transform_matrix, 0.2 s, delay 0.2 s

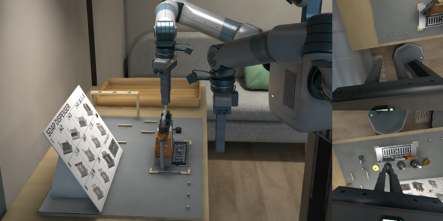R 475 -235 1053, 0 0 -100, 58 82 0, 13. L 440 200 1068, 0 -1 -100, -35 -94 1, 40. Base. Camera 932 1351 1661, -26 -89 -37, -96 28 -1
right matrix: -0.816 0.578 -0.001 0.475 0.578 0.816 -0.002 -0.235 -0.001 -0.002 -1.000 1.053; gripper: 0.013
left matrix: 0.936 -0.351 0.000 0.440 -0.351 -0.936 -0.007 0.200 0.002 0.006 -1.000 1.068; gripper: 0.040
base: 0.000 0.000 0.000

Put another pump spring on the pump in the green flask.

right matrix: -0.816 0.578 0.002 0.475 0.578 0.816 -0.002 -0.235 -0.002 -0.001 -1.000 1.045; gripper: 0.009
left matrix: 0.936 -0.351 0.000 0.440 -0.351 -0.936 -0.006 0.200 0.002 0.006 -1.000 1.068
